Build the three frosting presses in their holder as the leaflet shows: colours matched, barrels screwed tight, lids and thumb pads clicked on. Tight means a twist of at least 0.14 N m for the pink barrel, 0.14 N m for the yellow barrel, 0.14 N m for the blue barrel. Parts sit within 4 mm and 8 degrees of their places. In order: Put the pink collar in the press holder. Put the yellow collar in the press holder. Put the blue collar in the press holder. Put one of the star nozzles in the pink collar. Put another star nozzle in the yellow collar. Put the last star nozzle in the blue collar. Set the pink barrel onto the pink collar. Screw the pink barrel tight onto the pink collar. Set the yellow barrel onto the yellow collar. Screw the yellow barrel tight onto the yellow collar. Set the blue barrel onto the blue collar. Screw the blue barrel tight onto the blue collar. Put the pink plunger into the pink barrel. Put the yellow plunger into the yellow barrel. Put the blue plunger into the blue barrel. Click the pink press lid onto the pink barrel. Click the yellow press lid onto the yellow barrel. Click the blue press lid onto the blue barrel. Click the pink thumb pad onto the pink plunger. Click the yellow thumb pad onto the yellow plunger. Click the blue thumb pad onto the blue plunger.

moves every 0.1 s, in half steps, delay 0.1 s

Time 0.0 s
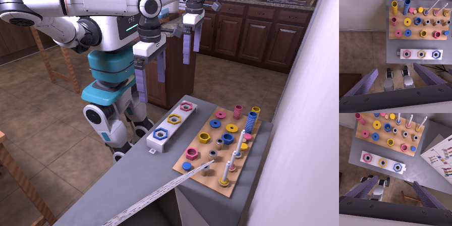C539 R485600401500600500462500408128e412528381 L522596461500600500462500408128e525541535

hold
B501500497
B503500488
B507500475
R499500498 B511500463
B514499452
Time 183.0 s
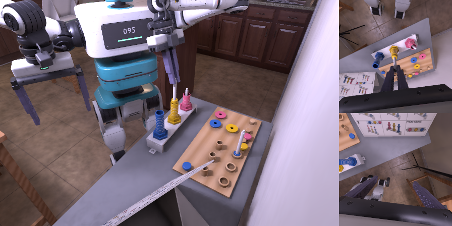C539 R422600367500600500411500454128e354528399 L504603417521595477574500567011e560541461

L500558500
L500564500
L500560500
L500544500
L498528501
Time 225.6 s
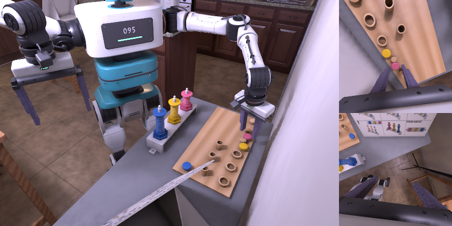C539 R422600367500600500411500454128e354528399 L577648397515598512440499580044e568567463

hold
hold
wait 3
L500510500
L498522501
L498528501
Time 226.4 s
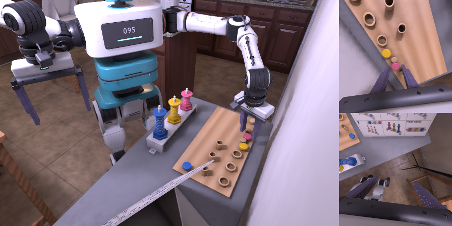C539 R422600367500600500411500454128e354528399 L577649397516598512440500580044e568567463

L500526500
L502518499
L500510500
L500504500
hold
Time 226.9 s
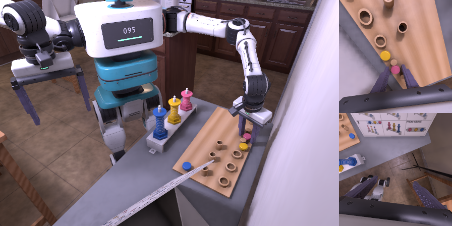C539 R422600367500600500411500454128e354528399 L577655398516598512440500580044e567570462

hold
L500500500500500500460
L500500500500500500460
L500500500500500500460
hold
L500500500500500500469
hold
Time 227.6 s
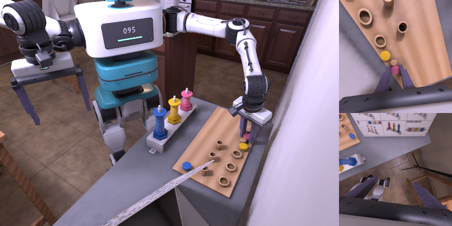C539 R422600367500600500411500454128e354528399 L577655398516598512440500580030e567570463

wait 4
L500482500
L497464502
L479452515e509470515
L458450532e515464529
L439450546e518466538
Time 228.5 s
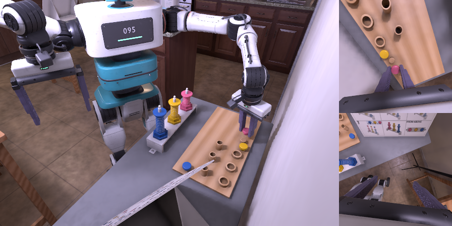C539 R422600367500600500411500454128e354528399 L575648399516598512440501580030e569567465

L424454556e516474535
L419456559e512472532
L418458558
L419456559
L419456559
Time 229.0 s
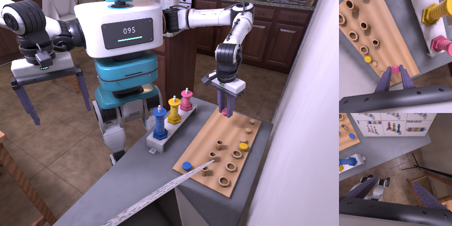C539 R422600367500600500411500454128e354528399 L556635413517598511440502580030e573558474

L421456558
L420458557e496472505
L418458558
L418458558
L425466554
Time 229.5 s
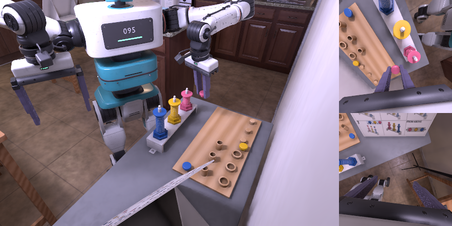C539 R422600367500600500411500454128e354528399 L532622430517598511440502580030e572551477

L433478549
L451490536
L468498521
L485500509
L495500503
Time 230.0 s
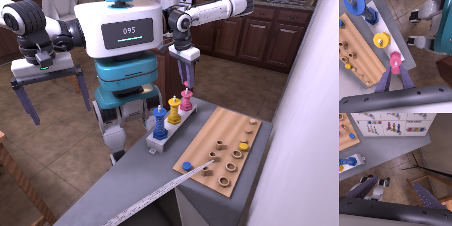C539 R422600367500600500411500454128e354528399 L519618440517598512440501580030e570547474

hold
hold
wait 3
L500506500e500498500
L499510498e500496500
L501514497
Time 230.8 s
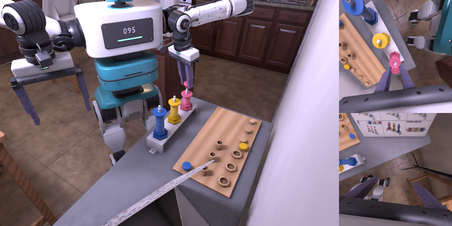C539 R422600367500600500411500454128e354528399 L518619440516598512440500580030e570547474

L499516498
L500516500
L500514500
L500508500
L500504500
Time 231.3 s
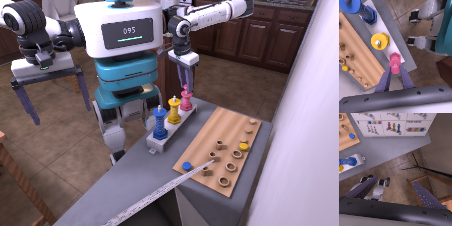C539 R422600367500600500411500454128e354528399 L518623440516598512440500580030e570548473

hold
hold
L500508500
L500510500
L501512502
L502514499
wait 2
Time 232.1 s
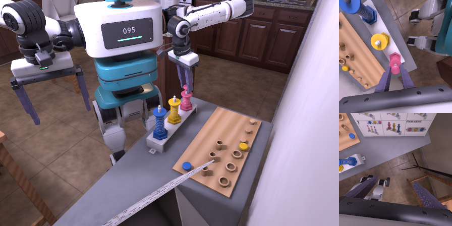C539 R421600367500600500411500454128e354528399 L518623440517598512440501580030e570549473

L501514502
hold
hold
L501506502
L501502502501500502515
L501500502501500502512
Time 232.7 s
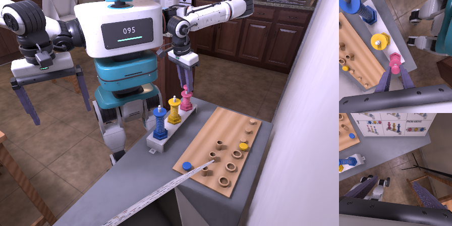C539 R422600367500600500411500454128e354528399 L518623440517598512440501580030e570549473

hold
L500500500
hold
hold
hold
hold
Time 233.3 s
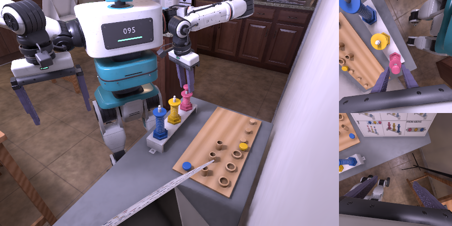C539 R422600367500600500411500454128e354528399 L518623440516598512440500580042e570549473

hold
L500482500
L502464499
L508452493
L515454482502500499505
L538474459
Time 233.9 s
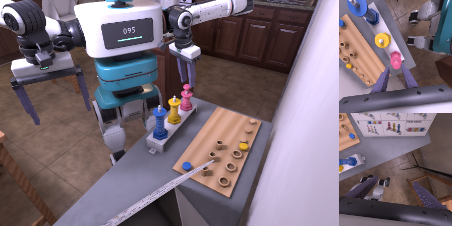C539 R422600367500600500411500454128e354528399 L519616439516598512440500580042e570546474

L558500438502498496500e498504492
L568526430502496496500
L568540427502496496497
L568548427501496495500
L568550427501498495500
